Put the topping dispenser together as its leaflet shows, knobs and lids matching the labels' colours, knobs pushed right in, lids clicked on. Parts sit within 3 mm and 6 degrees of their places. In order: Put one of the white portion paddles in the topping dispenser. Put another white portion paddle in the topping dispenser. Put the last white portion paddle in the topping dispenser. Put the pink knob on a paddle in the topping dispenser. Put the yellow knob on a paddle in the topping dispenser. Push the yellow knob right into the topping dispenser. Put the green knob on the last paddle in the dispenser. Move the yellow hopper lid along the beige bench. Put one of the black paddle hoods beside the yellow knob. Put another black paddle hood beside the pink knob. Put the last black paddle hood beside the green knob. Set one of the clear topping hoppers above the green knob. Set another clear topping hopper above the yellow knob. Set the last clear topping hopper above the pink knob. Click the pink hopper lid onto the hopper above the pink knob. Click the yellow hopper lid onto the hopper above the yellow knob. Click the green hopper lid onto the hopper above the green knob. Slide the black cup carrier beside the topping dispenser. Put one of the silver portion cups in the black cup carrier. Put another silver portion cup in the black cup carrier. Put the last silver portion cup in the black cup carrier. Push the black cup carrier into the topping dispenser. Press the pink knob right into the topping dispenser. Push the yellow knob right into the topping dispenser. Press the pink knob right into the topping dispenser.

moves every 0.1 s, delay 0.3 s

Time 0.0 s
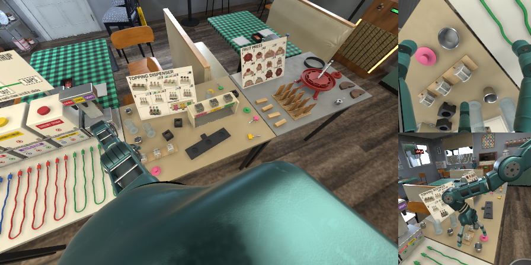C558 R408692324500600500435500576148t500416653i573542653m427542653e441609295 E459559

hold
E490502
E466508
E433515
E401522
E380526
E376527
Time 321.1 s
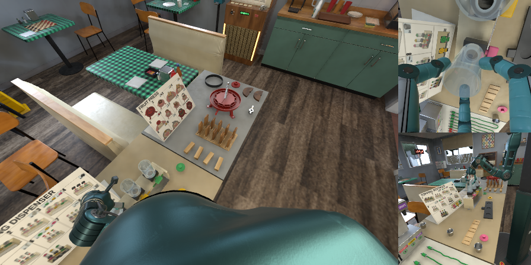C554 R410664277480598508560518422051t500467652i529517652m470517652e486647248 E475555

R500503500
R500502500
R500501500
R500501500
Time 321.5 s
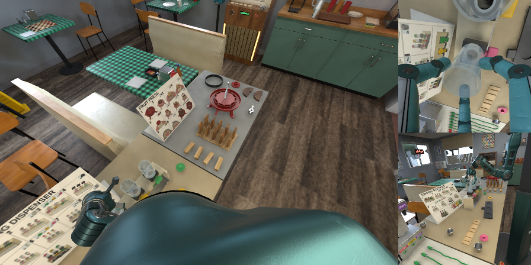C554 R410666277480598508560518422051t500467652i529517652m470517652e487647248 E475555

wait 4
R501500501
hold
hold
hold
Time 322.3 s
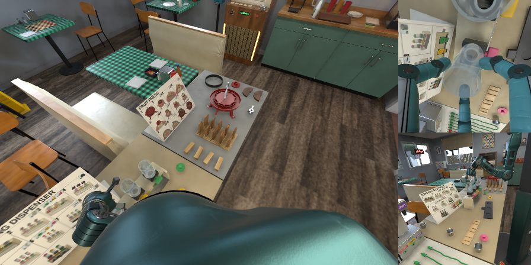C554 R410666277480598508560518422051t500467652i529517652m470517652e487647248 E475555

hold
Rt500505499i493496498m507496498
Rt500501500i499500500m501500500
Rt500499500i501500500m499500500
Rt500498500i501501500m499501500
Rt500498500i502501500m498501500
Rt500497500i502501500m498501500
Rt500492500i507504500m492504500
Rt500490500i509505500m491505500
Rm493504500
Rt500495500
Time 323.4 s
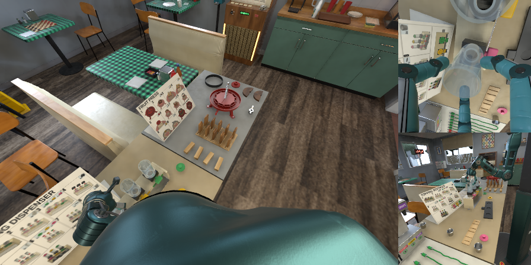C554 R411666277480598508560518422057t500464653i531518653m467519652e488647248 E475555

hold
hold
hold
hold
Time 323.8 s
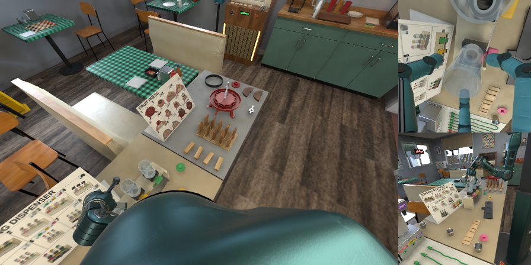C554 R410666277480598508560518422076t500454653i540523652m460523652e487647248 E475555

R500497500
R499492500
R499486501
R499481501
R499478498500499500500
R497476494t500501500i499499500m501500500
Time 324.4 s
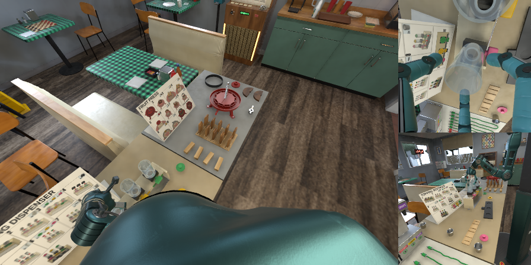C554 R410664277480598508560518422076t500453653i540523652m460523652e486647248 E475555

R496479486500497499500i499500500
R495484478500494498500t500503500i498499500m502499500
R492493467500490498500i496498500m504498500
R489500458500488498500t500507499i492495499m508495499
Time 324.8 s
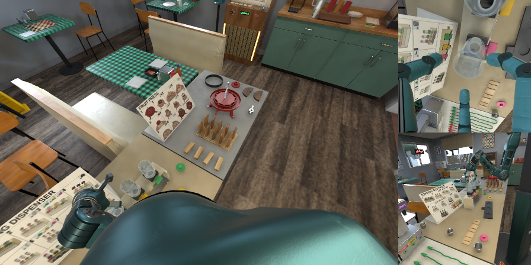C554 R409654274480598507562518423076t500454653i540523653m460523652e478646249 E475555

R489509452499486497500t500504500i497498500m503498500
R490516448499485497500t500503500i497498500m503498500
R494520447499484497500t500507499i493496499m507496499
R497521447499484497500t500503500i498499500m503498500
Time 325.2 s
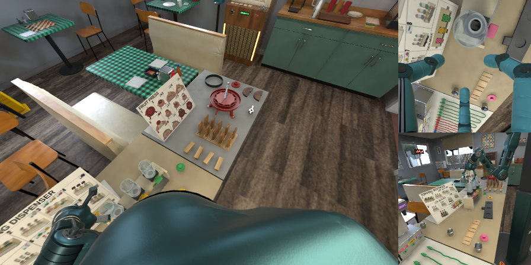C554 R406652260482598505572517433065t500458652i535520652m465520652e475645246 E475555

R499524449500484497500t500503499i496498499m504498499
R500527451500485497500t500500501i500500501m500500501
R500528452500485497500t500501500i498499500m502499500
R501528452500485497500t500505499i493496499m506496499
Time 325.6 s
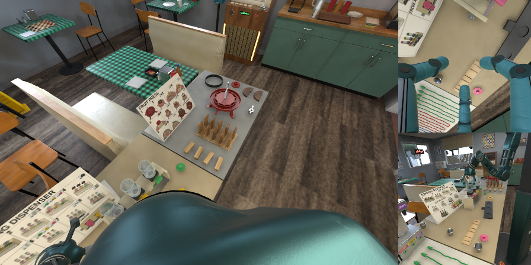C554 R404661237486599501587513452055t500464652i531518652m469518652e477646242 E475555

R501529451499485498500t500503500i499499500m502499500
R502531450499485498500t500503499i497498499m503498499
R503530451499485497500t500499501i501501501m499500501
R503528452499485497500t500500501i499499500m500500501
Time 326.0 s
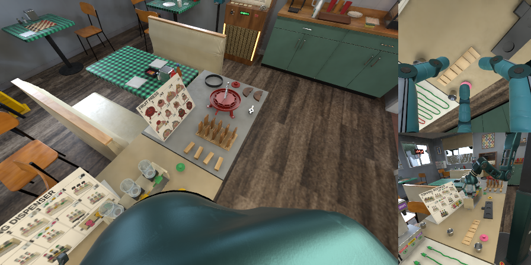C554 R404675214491600500597508475047t500467651i527515652m473516651e479646238 E475555

R502528453499486498500t500503500i495497499m505497499
R502528455499487498500t500504500i499499500m502499500
R506527460500488498500t500503499i497498499m503498499
R509527463500489499500t500505498i494497498m506497498
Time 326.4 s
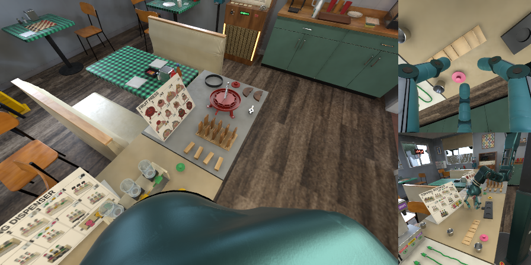C554 R405686195496600499600504494048t500466652i527516652m472516652e477645234 E475555

R511528466500490499500t500499501i501501501m499501501
R511528468500490499500t500502500i498499500m502499500
R509526472500492499500t500499502i503502502m497502502
R508525477500493500500t500501500i498499500m502499500
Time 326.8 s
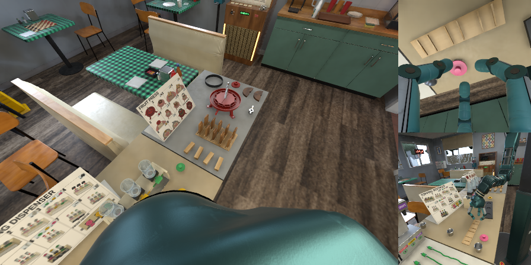C554 R409698178499600499599501512036t500472651i522513651m478513651e474643227 E475555

R505521484499495500500t500505499i493496498m507496498
R503517490499497500500t500501500i501501501m499500501
R502512495499498500500i503502501
R501507498
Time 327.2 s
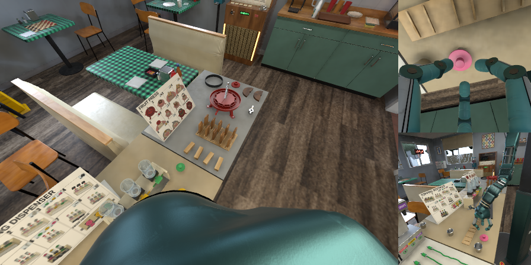C554 R413709167500600500597500524038t500471652i523513652m477513652e472641221 E475555

R500503500t500498500
Rt500499500
hold
hold
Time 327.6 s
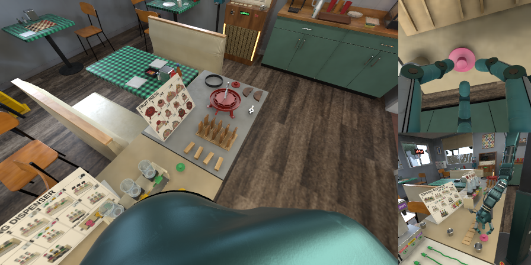C554 R413714165500600499596500526039t500472652i524514652m476514653e471640218 E475555

R500504499
R500508497t500501500
R500510496
R499512496t500499500m501499499
R499513497t500503499i495497498m506497498
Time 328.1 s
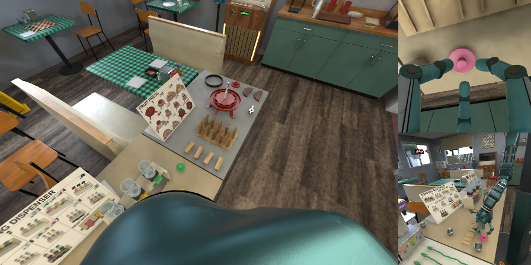C554 R413715165500600499597500526040t500472652i524514652m476514653e471639218 E475555

R500512499t500499500i499500500m501499500
R501509500t500504499i496498498m504498498
R500506500t500500501i501501501m498501501
Rt500502499i497499499m503498499
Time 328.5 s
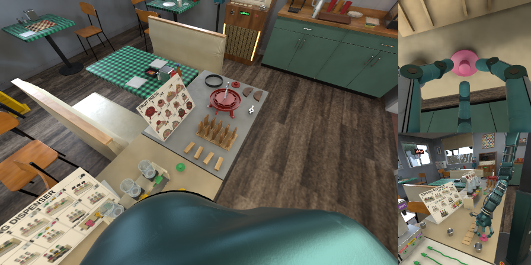C554 R413720163500600499597500526038t500472652i524514652m477513652e469638215 E475555

Rt500505499i493496498m506496498
Rt500499501i501501501m498501501
Rt500498501
Rt500500501i502501502m499501502
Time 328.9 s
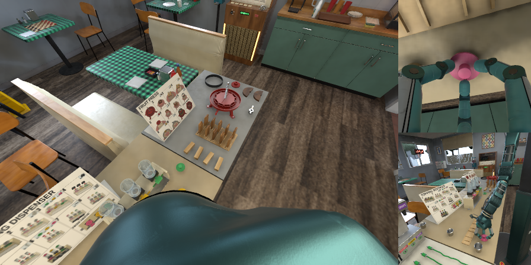C554 R413723163500600499597500526034t500474652i522513652m479512652e468637214 E475555

Rt500507500i494497500m507496500
Ri495497500m505497500
Rt500504499i494497498m506497498
Rt500501500i499499500m501499500
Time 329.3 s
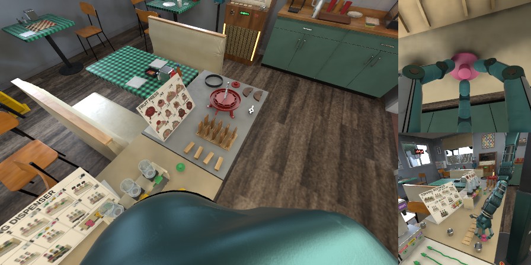C554 R413723163500600499597500526033t500475652i522512653m479512653e468637214 E475555

Rt500504500i496498500m504498500
Ri501501501m499501501
Rt500501500i499500500m501500500
Rt500504497i494496496m507496496
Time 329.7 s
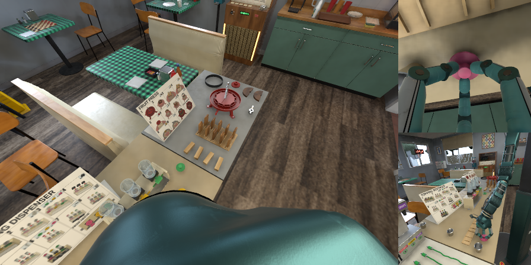C554 R413723163500600499597500526021t500481652i517510652m484509652e468637214 E475555

Rt500508495i486492492m514492492
Rt500512494i483491491m517490490
hold
R500496500i485492492m515492492
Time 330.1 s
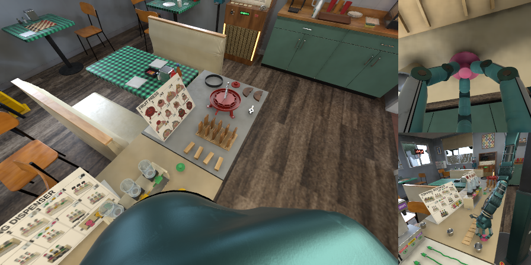C554 R413723163500600499597500526019t500483652i516509652m485509652e468637214 E475555

R500491500
R500483501500501500500
R500475504
R498469512500503500500
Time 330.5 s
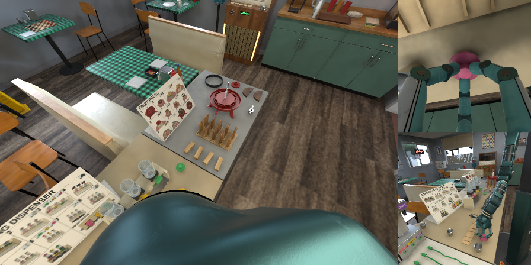C554 R413722163500600499597500526017t500483651i515509651m486508651e468637214 E475555

R496465522500506500500
R493462532500509500500
R490461539500511500500
R489461542501512500500
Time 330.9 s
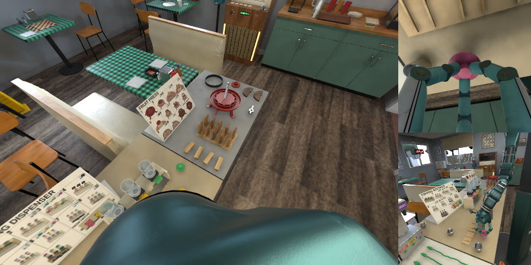C554 R412712166500600499597501524017t500483651i515509651m486508651e471640219 E475555

R491461542501512500500
R492462541500512501500
R492462541500512501500
R493464544501513500500
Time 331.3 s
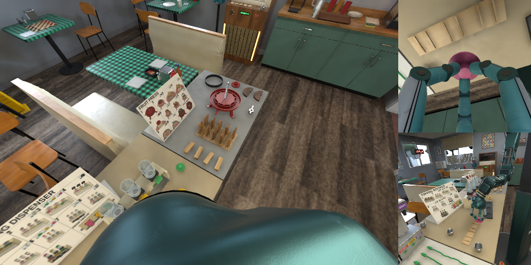C554 R409695181499600499600501509017t500483651i515509651m486508651e475643228 E475555

R494465547501514500500
R496467549501514501500
R497469550501515501500
R497472551501515501500
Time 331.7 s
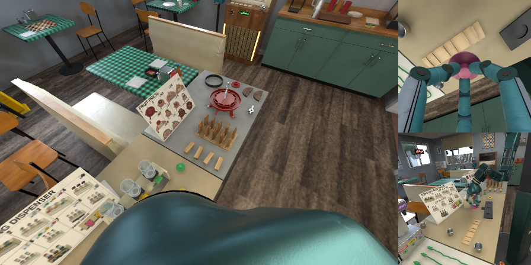C554 R406679199497600498600502491017t500483651i515509651m486508651e476645233 E475555

R496474552500515501500
R495474550500515501500
R494473548501515501500
R495474547501515501500
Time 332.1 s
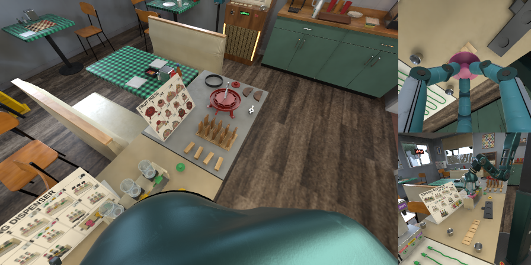C554 R404664223495600499594504468016t500483651i515509651m486508651e474645238 E475555

R497477546500514501500
R501482543500512500500
R505487541501510499500
R508493538501508499500
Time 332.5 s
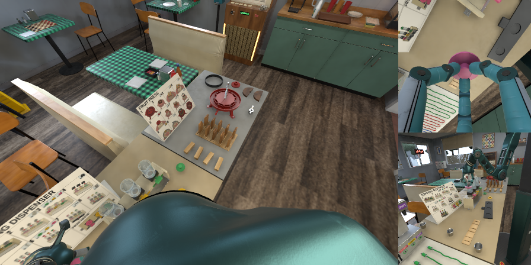C554 R403655241493600499586506450016t500483651i515509651m486508651e468643241 E475555

R510498534500507498500
R511501532500507498500
R510502531501506498500i485492492m515493492
R508503525501505498500i485492492m515493492
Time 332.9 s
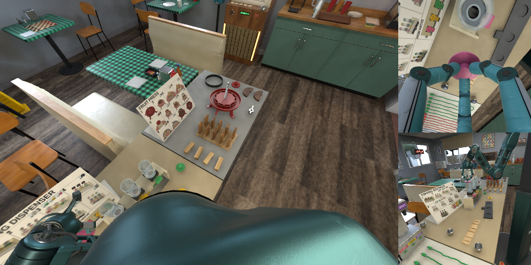C554 R405649260494600500577505436016t500483651i515508651m486508651e464642248 E475555

R506504519500504498500i485492492m515493492
R505505512500503498500i485492492m515493492
R503506508500503498500i485492492m515493492
R502505506i485492492m515493492
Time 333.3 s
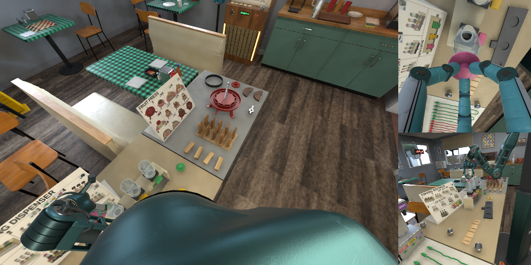C554 R408649271497600500572503430016t500483651i515508651m486508651e465642251 E475555

R502504505499501499500i485492492m515493492
R501503503i485492492m515493492
R500502502i485492492m515493492
R500501501500501500500i485492492m515493492
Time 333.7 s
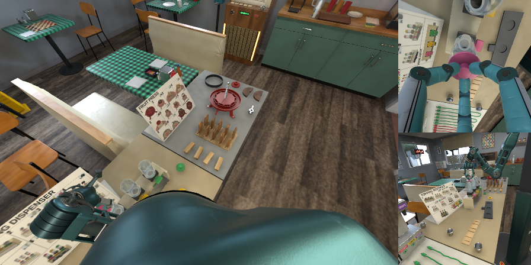C554 R410652276499600500569501428016t500483651i515508651m486508651e466643253 E475555

Ri485492492m515493492
Ri485492492m515493492
Ri485492492m515493492
Ri485492492m515493492
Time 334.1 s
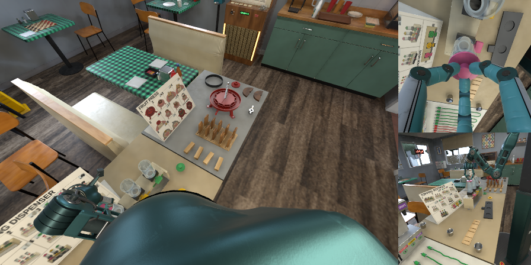C554 R410653276500600499568499427016t500483651i515508651m486508651e467643253 E475555

Ri485492492m515493492
Ri485492492m515493492
R499500501i485493492m515493492
Ri485493492m515493492
R500501501i485493492m515493492
R500502500i485493492m515493492
R499502500t500510495i485493492m515493492
R499502500i485493492m515493492
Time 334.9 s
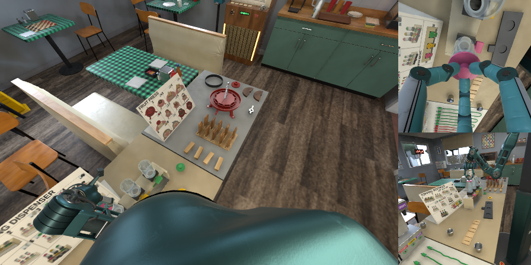C554 R410653277500600499568499427016t500483651i515508651m486508651e466643253 E475555

Ri485493492m515493492
Ri485493492m515493492
Ri485493492m515493492
R501500501i485493492m515493492
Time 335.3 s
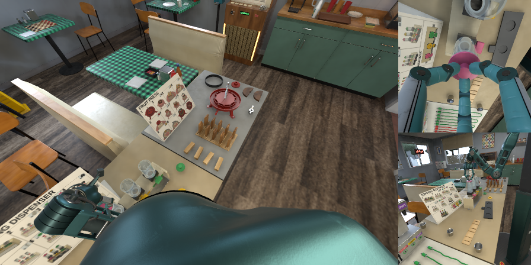C554 R410654277500600499568499427016t500483651i515508651m486508651e467643253 E475555

Ri485493492m515493492
Ri485493492m515493492
R500500500i485493492m515493492
Ri485493492m515493492
Ri485493492m515493492
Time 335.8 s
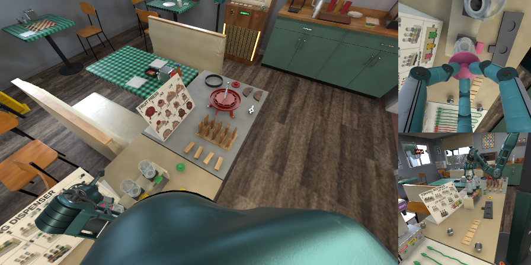C554 R410654277500600499568499427016t500483651i515508651m486508651e467643253 E475555

R500501500i485493492m515493492
Ri485493492m515493492
R500501499i485493492m515493492
R499501499i485493492m515493492
R499502500i485493492m515493492
R500502500i485493492m515493492
R501503500i485493492m515493492
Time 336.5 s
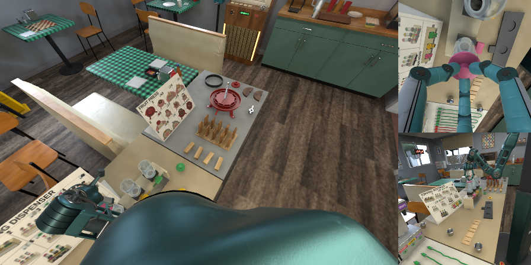C554 R410654277500600499568499427016t500483651i515508651m486508651e467643253 E475555

Ri485493492m515493492
R500502500i485493492m515493492
R500502500i485493492m516493492
Ri485493492m516493492
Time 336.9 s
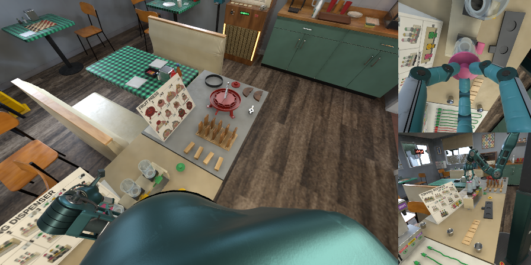C554 R410655277500600499568499427016t500483651i515508651m486508651e468643253 E475555

Ri485493492m516493492
Ri485493492m515493492
Ri485493492m515494492
Ri485493492m515494492
R501501500i485493492m515494492
R501502501i485493492m516494492
R500503500i485493492m516494492
R500504500i485493492m515494492
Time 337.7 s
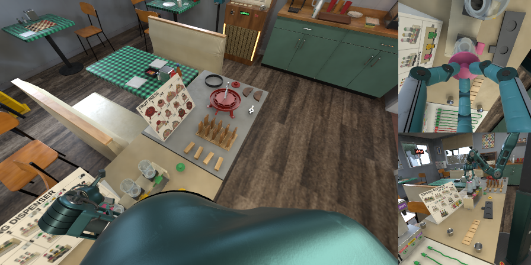C554 R410656277500600499568499427016t500483651i515508651m486508652e468643253 E475555

Ri485493492m516494492
Ri485493492m515494492
Ri485493492m515494492
Ri485493492m515494492
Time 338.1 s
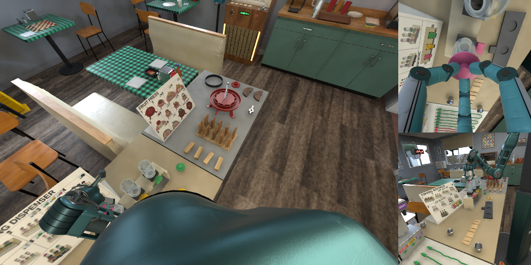C554 R410656277500600499568500427016t500483651i515508651m486508651e469643253 E475555

Ri485493492m515494492
R500504500i485493492m515494492
R500505500i485493492m515494492
R500505500i485493492m515494492
R500506500i485493492m515494492
Ri485493492m515494492
Ri485493493m515494493
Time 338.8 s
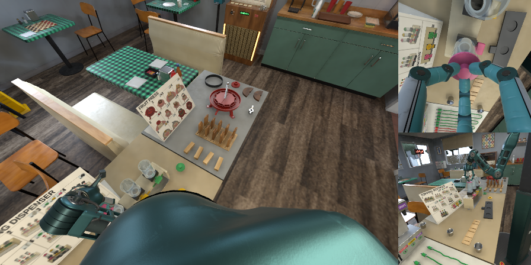C554 R410656277499600499568500427016t500483651i514508651m486508651e469644253 E475555

Ri485493493m515494493
Ri485493493m515494493
Ri485493493m515494493
R500507500i485493493m515494493
R500508500i485493493m515494493
Ri485493493m515494493
R500509500i485493493m515494493
Ri485493493m515494493
hold
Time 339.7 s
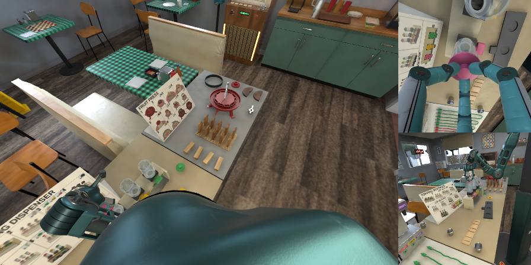C554 R409657277499600500568500427016t500483651i514508651m486508651e469644253 E475555

hold
R500508500
R500507500
R500506500
R500505500
R500503500
R500501500
R500500500
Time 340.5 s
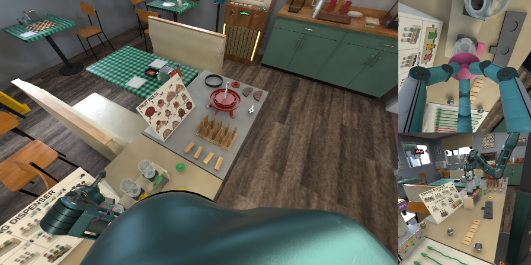C554 R410657277499600499568500427016t500483651i514508651m487508651e469644253 E475555

R500498500
R500497500
R499496500
R500497500
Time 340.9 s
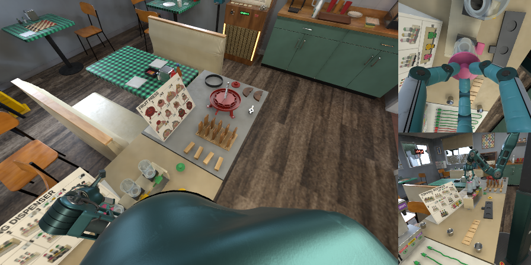C554 R410656277500600499568499427016t500483651i514508651m486508651e469643252 E475555

R500498500
hold
hold
hold
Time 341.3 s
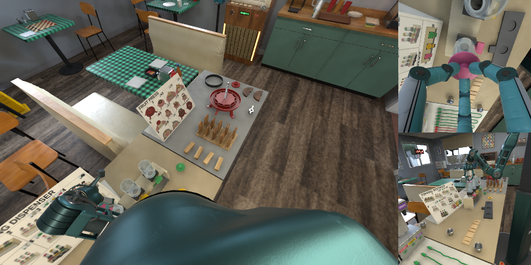C554 R410655277500600499568499427016t500483651i514508651m486508651e468643253 E475555

hold
Rt500511495m515491491
R500501500
R500502500
R500503500
hold
R501502500
R501502500
